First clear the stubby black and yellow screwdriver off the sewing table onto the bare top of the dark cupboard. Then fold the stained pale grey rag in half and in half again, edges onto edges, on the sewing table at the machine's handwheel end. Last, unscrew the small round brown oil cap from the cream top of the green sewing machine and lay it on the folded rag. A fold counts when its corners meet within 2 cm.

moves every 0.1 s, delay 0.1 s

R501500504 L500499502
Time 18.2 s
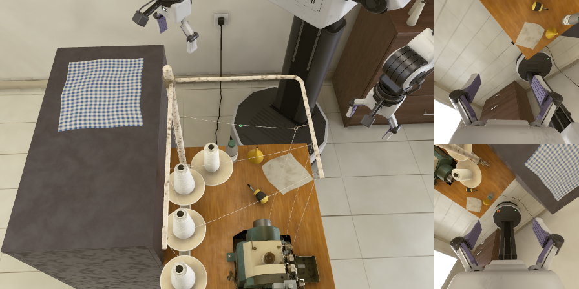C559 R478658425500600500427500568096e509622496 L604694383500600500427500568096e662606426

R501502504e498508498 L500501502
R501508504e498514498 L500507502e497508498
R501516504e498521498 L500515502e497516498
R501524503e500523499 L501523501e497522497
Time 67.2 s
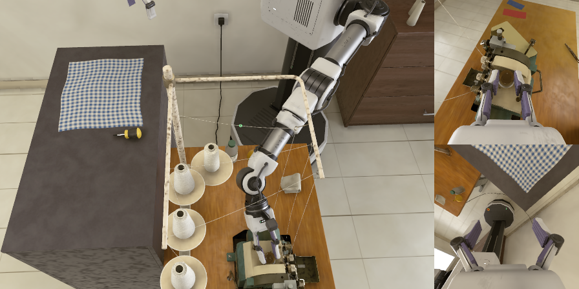C559 R445682484507600494430509571096e497612544 L540750313526562426405500467030e572693414

L503500503499510500508
L503500503500516500500
L503498502500519500500
L503498502500520500500
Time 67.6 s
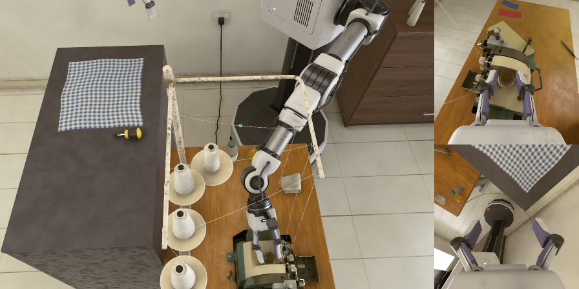C559 R445682485507600494431509571096e496613544 L540751313517561423402500478038e574684413

L503498503500521500500
L503498503501521500500
L503499502501521501500
L503499501500521501500
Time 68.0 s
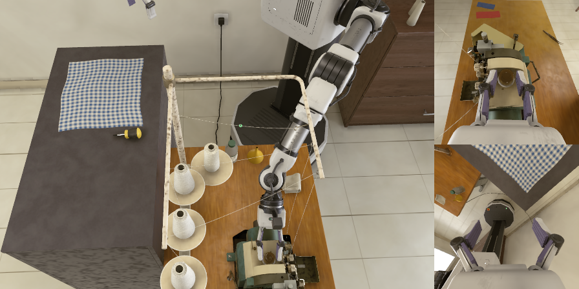C559 R445682485507600494430509571096e496613544 L540750313495561421400501507038e580672411

L503499501500520500500
L503499502500518500500
L503499503500512500500
L502499503500505500462
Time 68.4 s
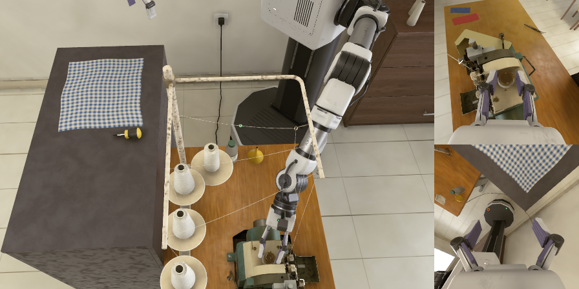C559 R445682484507600494430509571096e496613544 L541750313473561426406500535038e589668407

L501499502500495500500
L500499501500486500500
L499499502500481500500
L499499502500480501500
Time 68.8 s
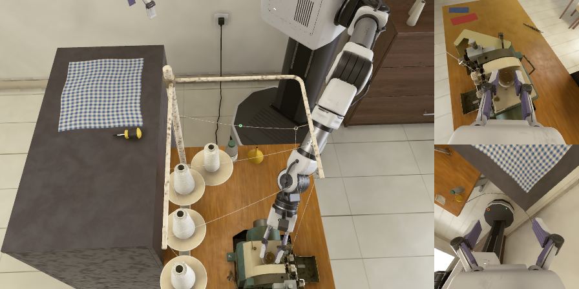C559 R445682484507600494430509571096e496613544 L541750313476562425405500530030e588668408

L500500501499480501500
L500500501499479500500
L500500501500479500500
L500500501499480500500
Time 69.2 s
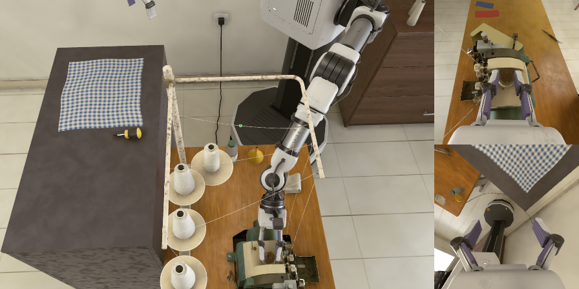C559 R445682485507600494430509571096e496613544 L540750313500562421400500501030e579674411

L500500501499481500500
L501499500499481500500
L501500501499485500500
hold
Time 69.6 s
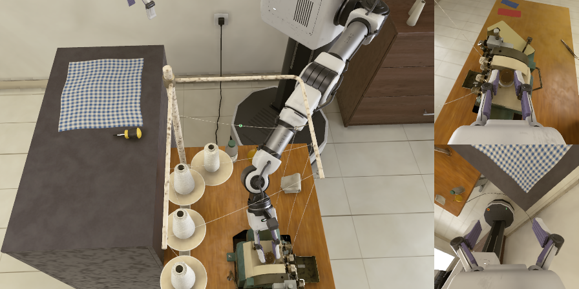C559 R445682484507600494430509571096e497612544 L540750313522562425404501472030e572688414

L502500502499499500500
hold
L503500502
hold
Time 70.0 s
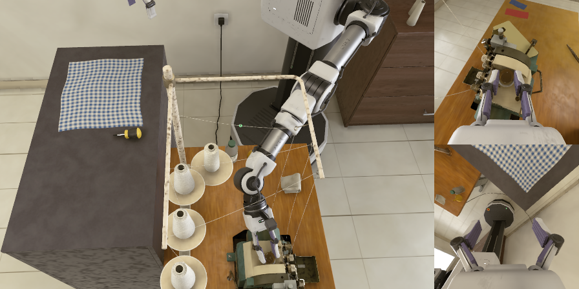C559 R445682485507600494430509571096e496613544 L539750313527562426406500466029e572696414

hold
L503500501499507500510
L503499501499514500508
L504499501500518500500
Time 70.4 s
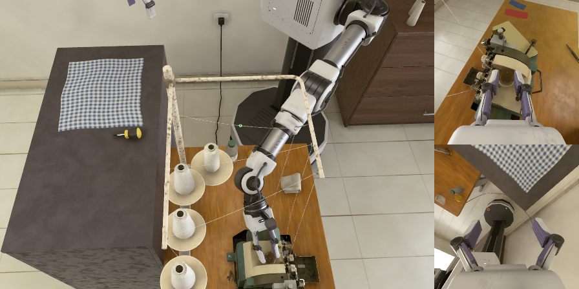C559 R445682485507600494430509571096e496613544 L539750313524561425405500469030e572692414

L503499502500519500500
L503498503500521501500
L503498503501521501500
L503498503501521500500
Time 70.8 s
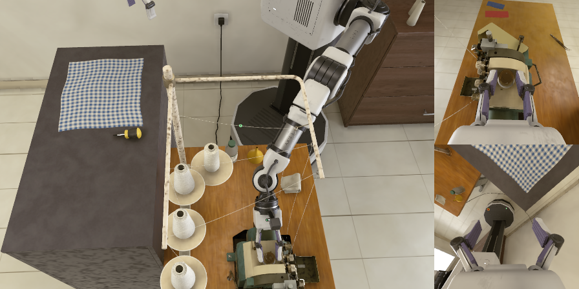C559 R445682484507600494430509571096e496613544 L540751313503561421400500496038e578676412

L503499502500520500500
L503499501500520500500
L502499501500520500500
L502499502500516500500
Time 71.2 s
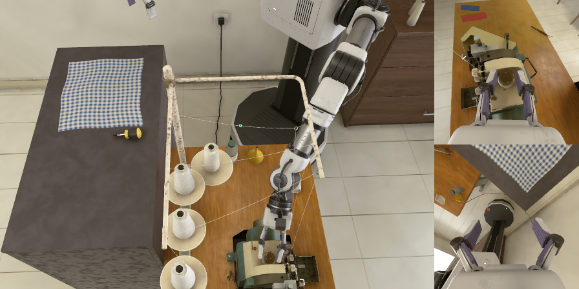C559 R445682485507600494430509571096e496613544 L541750313481561423403501525038e586669408

L503499503501509501500
L502498502500500501462
L500499502500490500500
L499499503500483500500
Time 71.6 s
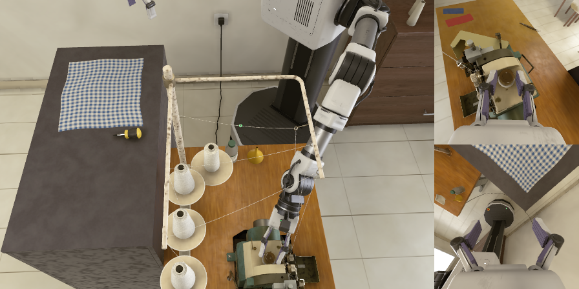C559 R445682484507600494430509571096e496613544 L541750313470561427407500538033e590668407

L500500502500480500500
L500500502499480500500
L500500502499480500500
L500500502500479500500
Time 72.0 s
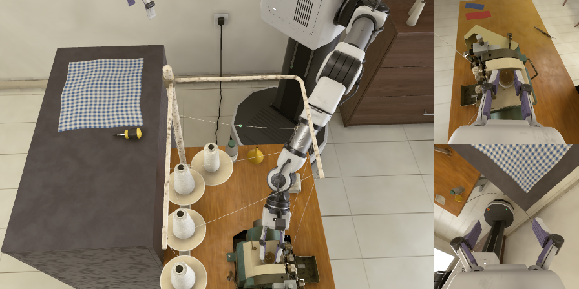C559 R445682485507600494430509571096e496613544 L540750313490561422401500513029e582671410

L500500502500479500500
L500500501499480500500
L500500501499481499500
L501500501500483499500
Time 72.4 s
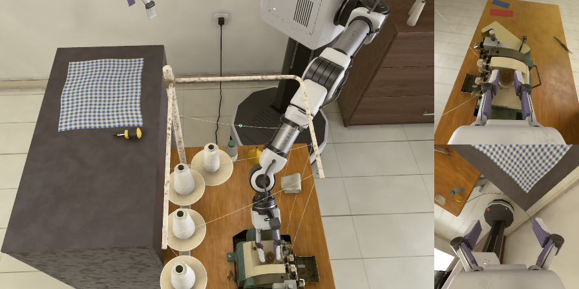C559 R445682484507600494430509571096e497612544 L540750313514562422402500482029e575681413

L501500502500490500500
L502500502499497500510
L503500502499506499508
L503499502500513499500
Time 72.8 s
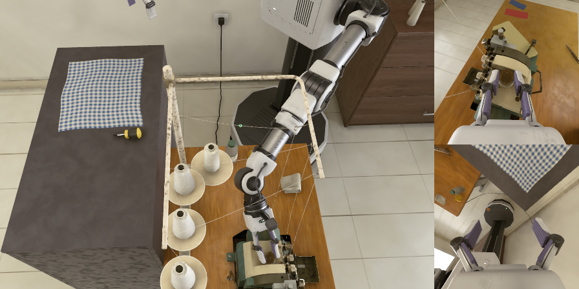C559 R445682485507600494430509571096e496612544 L539750313526562426406500466033e572695414

L503497503500517500500
L504498503500520501500
L503498503500521501500
L503499502501521500500
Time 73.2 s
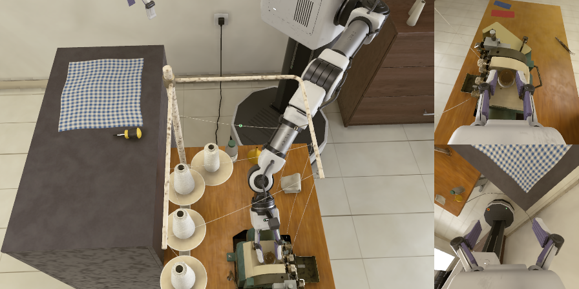C559 R445682485507600494430509571096e496613544 L540750313510561421401500488037e576679412

L502499502501521500500
L503499501500521500500
L503499502500520500500
L503499502500520501500
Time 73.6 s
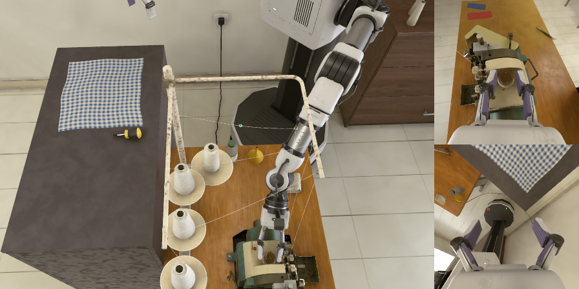C559 R445682484507600494430509571096e496613544 L540750313486561422402501518037e584670409

L503499502500516501500
L503499502501509500500
L501499502500501500462
L500498502500491500500
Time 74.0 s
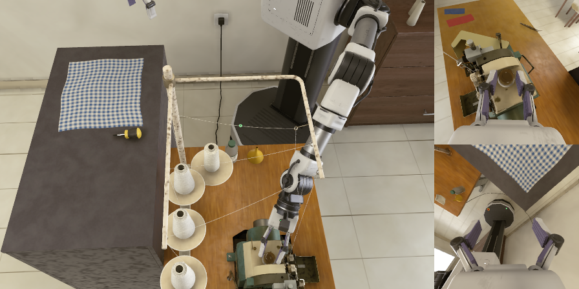C559 R445682484507600494430509571096e496613544 L541750313470562427408500539037e590668407

L500499503500484500500
L500499503500480500500
L500499502499480500500
R501499502 L500499502499479500500
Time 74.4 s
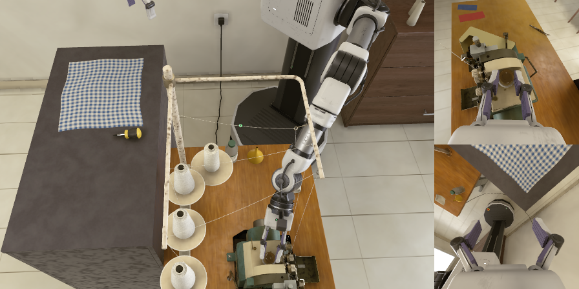C559 R445682484507600494430509571096e496613544 L541750313484562423402500521030e585669409

L500499502500480500500
L500499502499479500500
L500499502499480500500
L500499501499481500500
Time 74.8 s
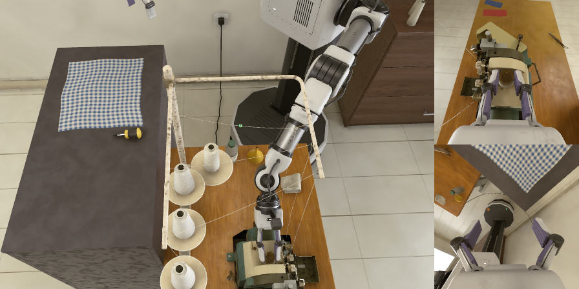C559 R445682484507600494430509571096e496612544 L540750313507562422400500491030e576677412

L501499501499483500500
L501499502500488500500
hold
hold
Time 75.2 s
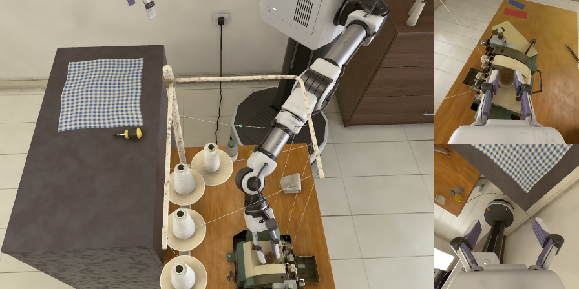C559 R445682484507600494430509571096e497612544 L539750313526562426406500466030e572694414

hold
R501500500 L503499502499508499510
L503499502499515500508
L504499503500519500500
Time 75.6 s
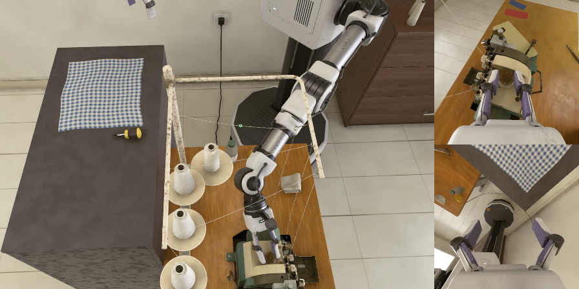C559 R445682485507600494430509571096e496613544 L539750313524561425405500469035e572692414

L504498503501520500500
L503498503501521500500
R500499502 L503498502500521501500
L503499502500521501500
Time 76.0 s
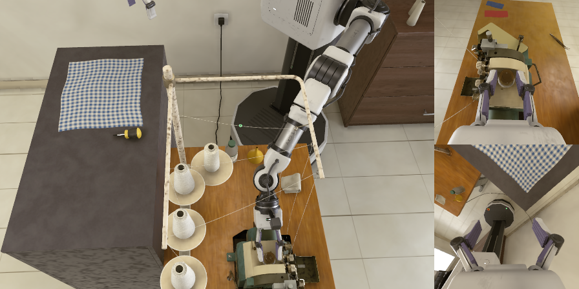C559 R445682484507600494430509571096e497613544 L540750313503561421400501497038e578675412

L503499502501520500500
L503499502501520500500
L502499502500520501500
L502499502500515501500
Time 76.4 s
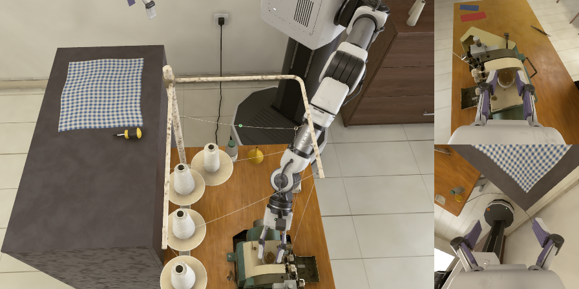C559 R445682485507600494430509571096e496613544 L541750313480562424403501526038e586669408

L503500502500508500500
L502499502500498500462
L500498502500489500500
L499498503500483500500
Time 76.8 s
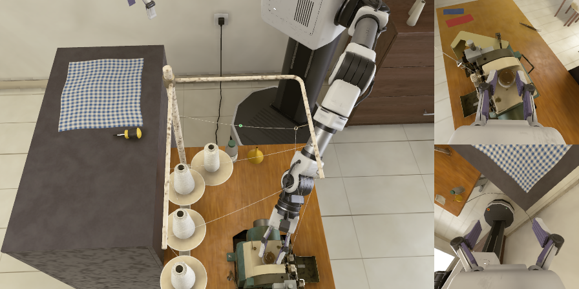C559 R445682484507600494430509571096e496613544 L541750313471562427407500537035e590668407

L500499502499480500500
L500499502499479500500
L500499502499479500500
L500499502499479500500
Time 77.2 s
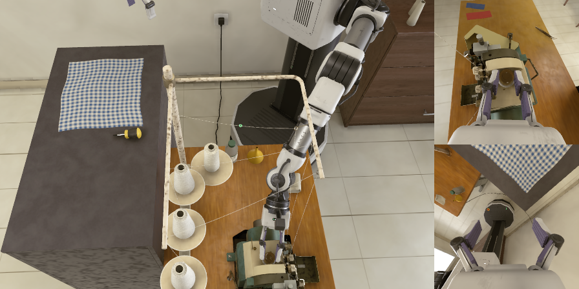C559 R445682485507600494430509571096e496613544 L540750313491562422401500512029e582671410

L500499502499480500500
L500499501499481500500
L501499501499481500500
L501499501499483500500
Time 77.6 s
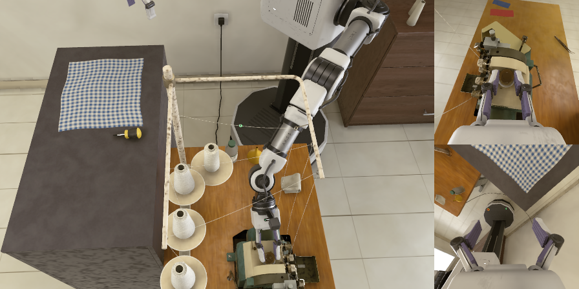C559 R445682484507600494430509571096e496612544 L540750313514562423402500482029e574681413

L501499502499490500500
L502499502499498500510
L503499501499507500508
L503498502499514500500
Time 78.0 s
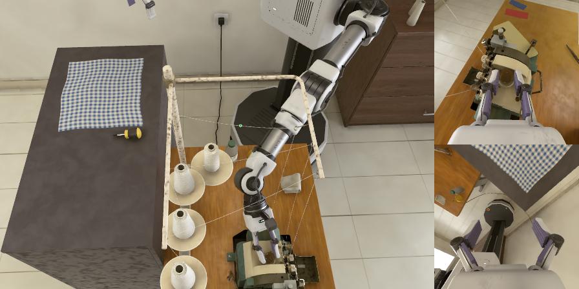C559 R445682485507600494430509571096e496612544 L540750313526562426406500467031e572694414

R501499501 L503498503500518500500
R502499501 L503498503501520500500
L503498502501521500500
L503498502500521500500
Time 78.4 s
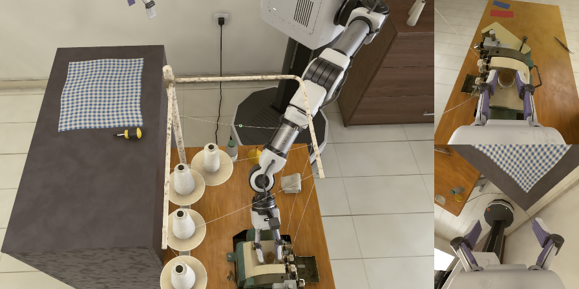C559 R445682485507600494431509571096e496612544 L540750313509561421401500489038e576678412

L503499502500521501500
L503499502500521501500
L503499502500520500500
L503499502500520500500
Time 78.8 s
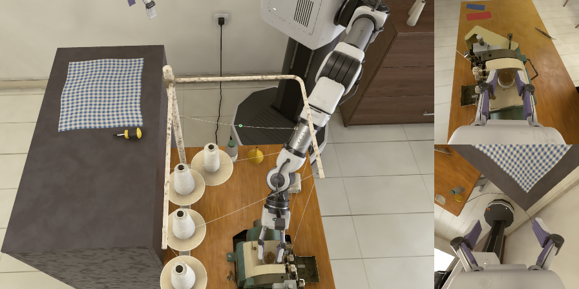C559 R445682484507600494430509571096e496613544 L540750313485561422402500519038e584670409

L502499502501515500500
L503500502501508500500
L501499502500498501462
L500499502499489501500
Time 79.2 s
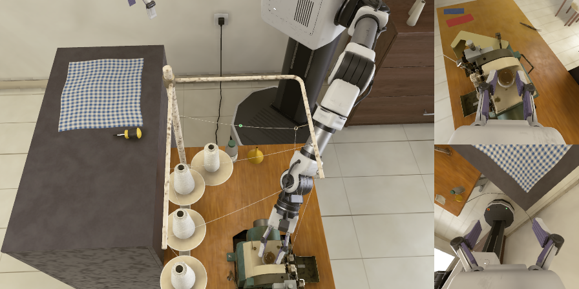C559 R445682484507600494430509571096e496613544 L541750313470562428408500539038e590668407

L500499503499483500500
L500499502500480499500
R500499502 L500499502500480500500
L500499502499480500500
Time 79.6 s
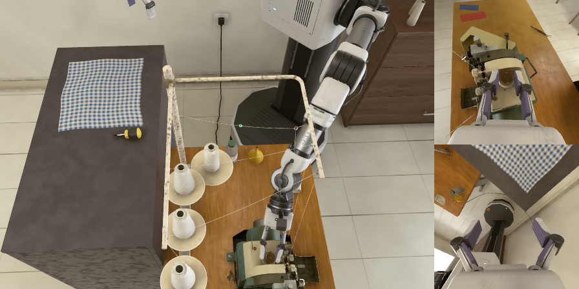C559 R445682484507600494430509571096e496613544 L541750313485562423402500519030e584670409

L500499502499479499500
L500499502499479499500
L500499502499480500500
L501499501499481500500
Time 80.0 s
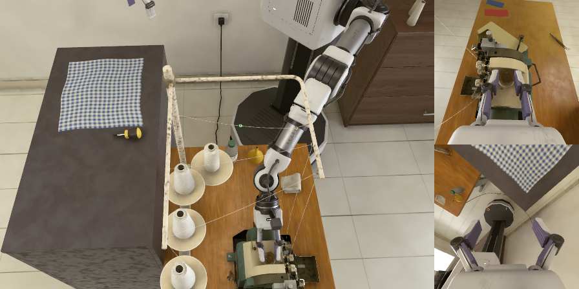C559 R445682484507600494430509571096e496612544 L540750313509562422401500489030e576678412

L501499501499484499500
L501499502499490499500
hold
hold
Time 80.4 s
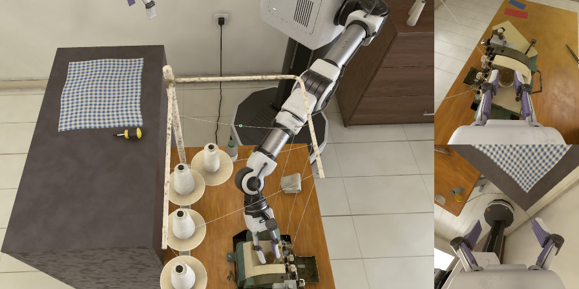C559 R445682484507600494430509571096e497612544 L539750313526562426406500466030e572694414

hold
L503499502499507499510
L503499502499515499508
L504499502500519500500
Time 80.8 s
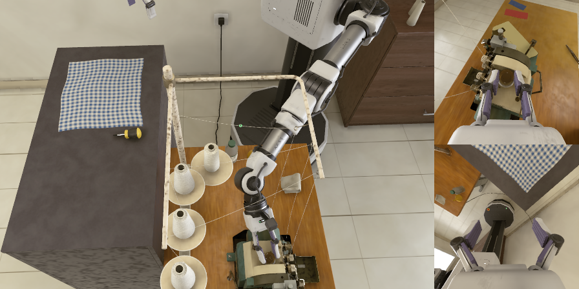C559 R445682485507600494430509571096e496613544 L540750313524561425405500469031e572692414

L504499502501520500500
L503498503501521500500
L503498503500521500500
L503498503500521501500
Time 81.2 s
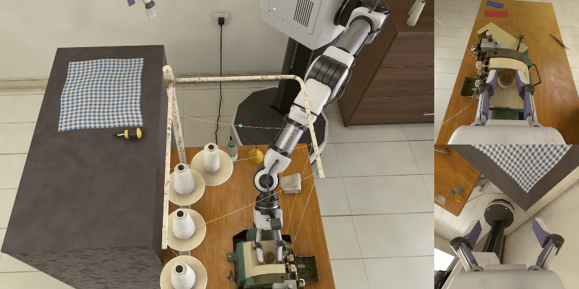C559 R445682484507600494430509571096e496613544 L540750313503561421400501497038e578675412

L503499502500521501500
L503499501501520500500
L502499502501519500500
L502499502500515500500
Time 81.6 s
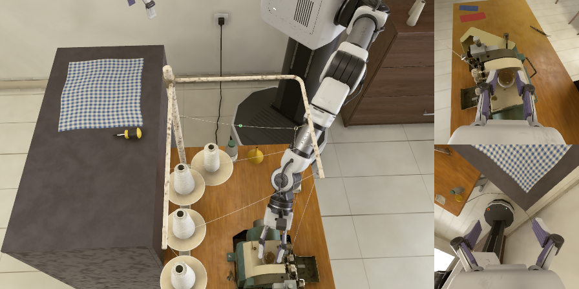C559 R445682485507600494430509571096e496613544 L541750313479561424404500526038e586669408

L503500503500508500500
L502499502500498500462
L500498502500489501500
L499499503499483500500
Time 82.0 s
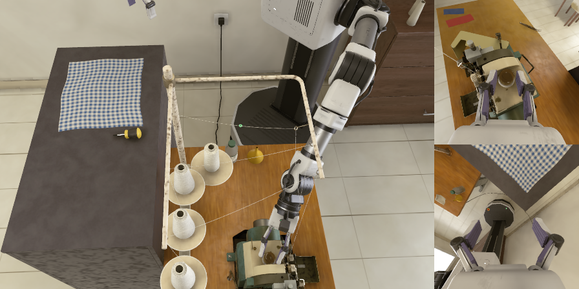C559 R445682484507600494430509571096e496613544 L541750313471562427407500537038e590668407

L500499503499480500500
L500499503500480500500
L500499502500480500500
L500499502499480500500
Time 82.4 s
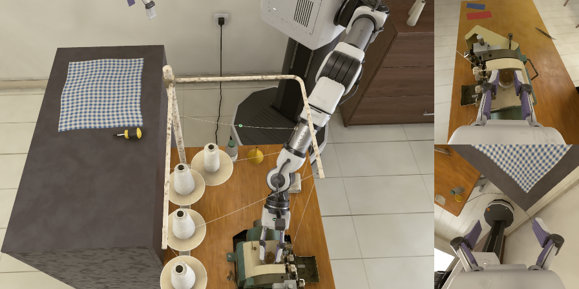C559 R445682484507600494430509571096e496613544 L540750313491562422401500511030e582671410

L500499502499479500500
L500499502500480500500
L500499502499481500500
L501499502499484500500
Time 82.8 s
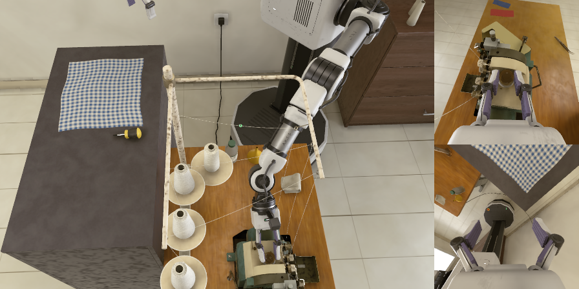C559 R445682484507600494430509571096e497612544 L540750313515562423402500481029e574681413

L501500502500490500500
L502500502499497500510
L503499502499507499508
L503499502499514499500
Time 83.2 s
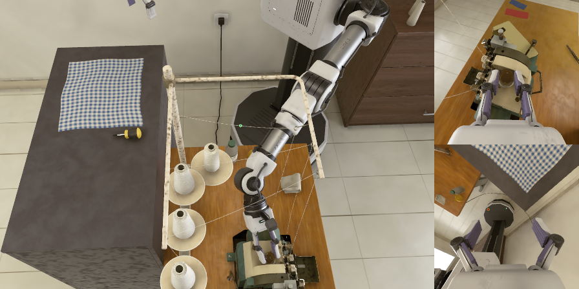C559 R445681485507600494430509571096e497612544 L540750313526562426406500466031e572695414

L503497503500519500500
L503498503500520501500
L503498502501521501500
L503499502501521500500
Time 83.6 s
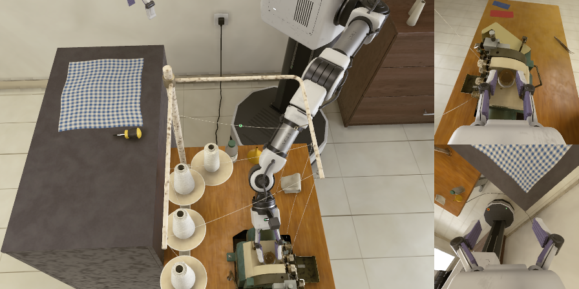C559 R445682485507600494430509571096e496613544 L540750313509561421401500489038e576678412

L503499502500521500500
L503499502500521501500
L503499502500521501500
L503499502500520500500
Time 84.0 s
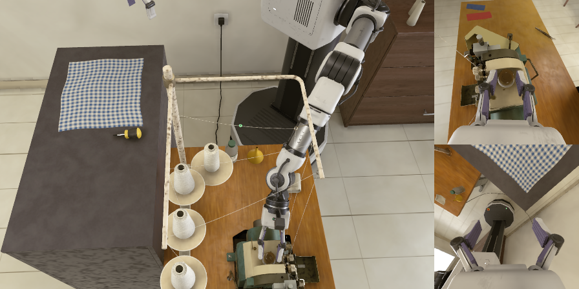C559 R445682484507600494430509571096e496613544 L540750313485561422402500519038e584670409

L503499502501515500500
L502499502501507500462
L501499502500497500500
L500499502499488500500
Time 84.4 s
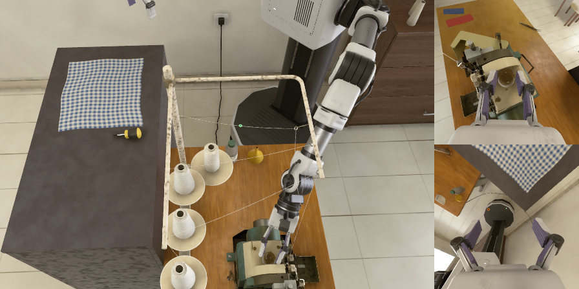C559 R445682484507600494430509571096e496613544 L541750313470562428408500539033e590668407

L500499502499483500500
L499499502499481500500
L500499502499479500500
L500499501499479500500
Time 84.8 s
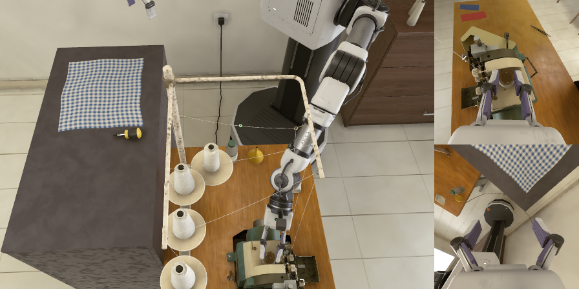C559 R445682484507600494430509571096e496613544 L541750313486562423402500519029e584670409

L500499501499479500500
L500499501499480500500
L500499501499481500500
L501499501499481500500
